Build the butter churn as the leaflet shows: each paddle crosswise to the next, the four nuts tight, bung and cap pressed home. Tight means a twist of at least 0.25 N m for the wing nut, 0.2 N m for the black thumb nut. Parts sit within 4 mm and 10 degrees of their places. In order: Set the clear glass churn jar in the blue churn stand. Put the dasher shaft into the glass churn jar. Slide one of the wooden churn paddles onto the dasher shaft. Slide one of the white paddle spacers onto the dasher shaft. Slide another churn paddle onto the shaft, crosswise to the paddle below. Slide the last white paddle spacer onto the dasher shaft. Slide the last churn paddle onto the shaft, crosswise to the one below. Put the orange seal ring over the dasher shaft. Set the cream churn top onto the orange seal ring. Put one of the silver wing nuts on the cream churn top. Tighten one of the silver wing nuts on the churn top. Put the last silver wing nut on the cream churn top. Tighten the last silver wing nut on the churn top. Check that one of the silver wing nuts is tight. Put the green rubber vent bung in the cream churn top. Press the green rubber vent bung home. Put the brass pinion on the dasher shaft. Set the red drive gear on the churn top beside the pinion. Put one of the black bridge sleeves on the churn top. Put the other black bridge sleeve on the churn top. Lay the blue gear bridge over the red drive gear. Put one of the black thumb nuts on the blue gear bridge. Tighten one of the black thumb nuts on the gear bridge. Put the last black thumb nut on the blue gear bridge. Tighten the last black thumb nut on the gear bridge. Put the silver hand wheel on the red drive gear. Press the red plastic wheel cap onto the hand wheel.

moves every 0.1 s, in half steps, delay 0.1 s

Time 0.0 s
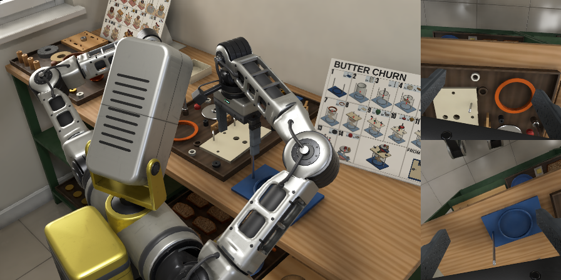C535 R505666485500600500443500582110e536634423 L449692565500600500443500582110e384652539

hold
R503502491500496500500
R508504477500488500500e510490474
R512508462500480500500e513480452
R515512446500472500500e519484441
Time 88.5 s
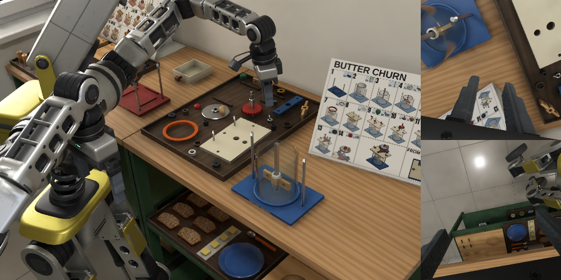C535 R437656437500600500429500570110e404629380 L529683557509600502483500599031e472625607

L510504555504468495500
L510504555506470496500
L512506553506470494500
L514508554505468493500
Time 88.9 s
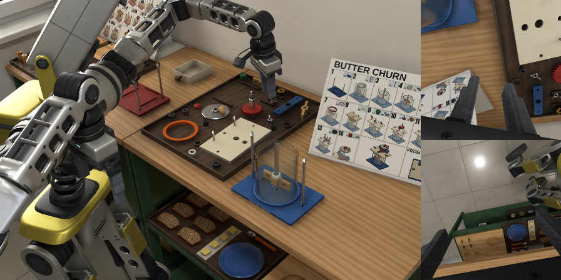C535 R437655437500600500429500570110e404629380 L531684570512599508460498592031e468628611

L516508555505468493500e490522516
L514506554506470494500
L513504552506470494500
L513504552505468493500
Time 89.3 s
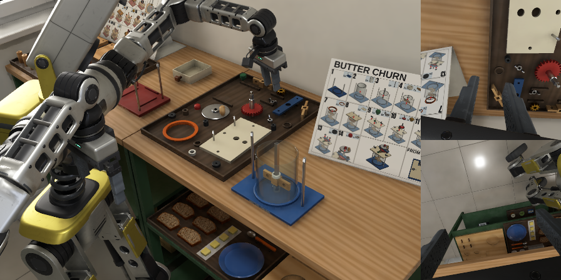C535 R437656437500600500429500570110e404629380 L534685582514598515439497579031e466632613

L515506552505468493500
L514506554505468493500
L514504554505470493500
L514504556506470494500
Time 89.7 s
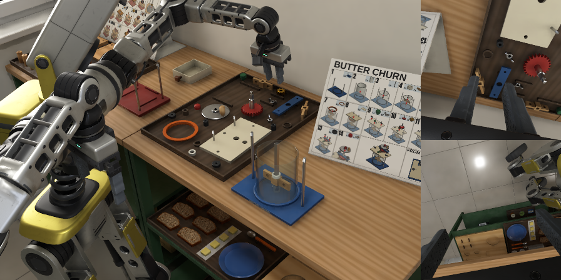C535 R437656437500600500429500570110e404629380 L538687594515597522421498562031e465634615

L512504553506470494500
L508504541504476495500
L506502530501482496500
L503500516501490498500
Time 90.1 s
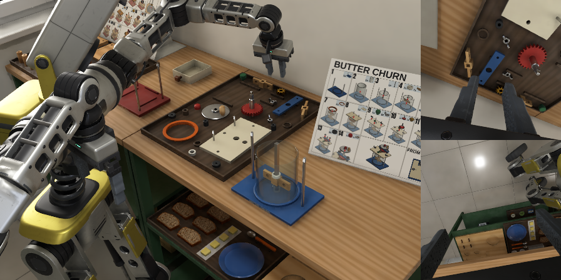C535 R437655437500600500429500570110e404629380 L540687603514595527411500546031e465634615

L501500504
hold
hold
R500504500 L500504500
R500516500e500516500 L500516500e500520500
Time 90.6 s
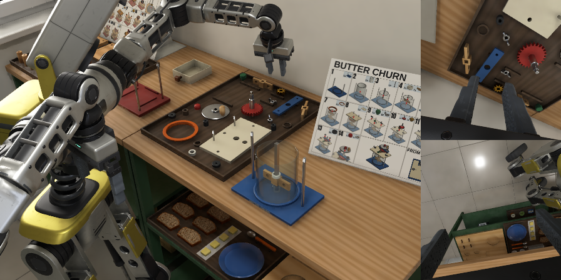C535 R437656437500600500429500570110e404629380 L540688604514595527410500545031e465634615

R500530500e500532500 L500532500e500538500
R500542500e500542500 L500544500e500544500
R500552500e499546497 L500552500e500544500
R500550500e499546497 L500550500e500542500
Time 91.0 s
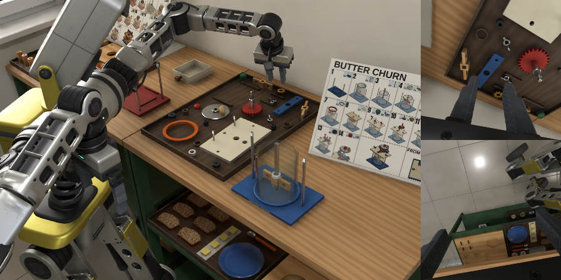C535 R437665437500600500429500570110e404638379 L540697604513595527410500545031e465644615

R500542500e500542500 L500542500e500542500
R500540500e500540500 L500538500e500542500
R500540500e500540500 L500540500e500540500
R500540500e500540500 L500540500e500540500
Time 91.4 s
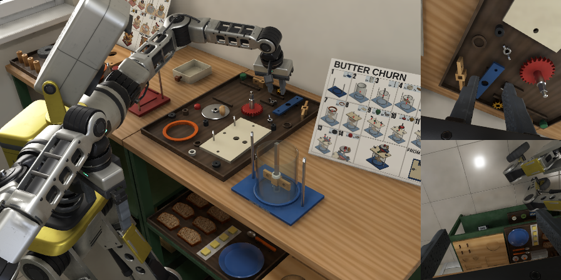C535 R437675437500600500429500570110e404647379 L540707604513595527411500545031e465653615

R500532500e502536501 L500532500e500538500
R500518500e501526503 L500518500e500530500
hold
hold
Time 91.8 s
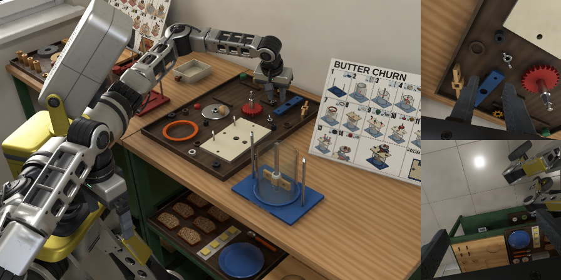C535 R437679437500600500429500570110e404653380 L540711604514595527410500545031e465659615

hold
hold
hold
L484500513
L466498528497498501500
